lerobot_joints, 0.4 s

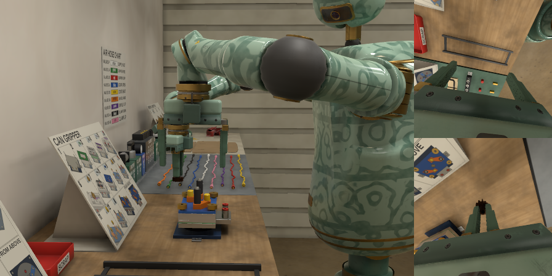R joints 108 40 -118 89 -104 82 -143, 525 -248 108, 1 1 -100, -26 -97 -1, 13. L joints 105 56 -88 116 138 -119 13, 423 254 233, 1 1 -100, -100 -3 -1, 108. Torso joints 354. Base. Camera 324 1140 384, 8 -99 -12, -100 -8 0
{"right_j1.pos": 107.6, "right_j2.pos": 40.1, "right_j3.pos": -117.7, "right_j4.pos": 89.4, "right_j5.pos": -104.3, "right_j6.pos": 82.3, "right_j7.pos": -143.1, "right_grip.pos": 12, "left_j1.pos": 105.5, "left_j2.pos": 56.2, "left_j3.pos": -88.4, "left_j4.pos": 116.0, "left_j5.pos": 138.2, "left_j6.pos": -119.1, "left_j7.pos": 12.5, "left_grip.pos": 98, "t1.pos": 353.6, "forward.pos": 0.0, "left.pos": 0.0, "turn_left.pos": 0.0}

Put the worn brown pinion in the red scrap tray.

{"right_j1.pos": 110.3, "right_j2.pos": 37.2, "right_j3.pos": -116.2, "right_j4.pos": 88.5, "right_j5.pos": -103.3, "right_j6.pos": 86.3, "right_j7.pos": -136.4, "right_grip.pos": 0, "left_j1.pos": 105.5, "left_j2.pos": 56.2, "left_j3.pos": -88.4, "left_j4.pos": 116.0, "left_j5.pos": 138.2, "left_j6.pos": -119.1, "left_j7.pos": 12.5, "left_grip.pos": 98, "t1.pos": 353.5, "forward.pos": 0.0, "left.pos": 0.0, "turn_left.pos": 0.0}
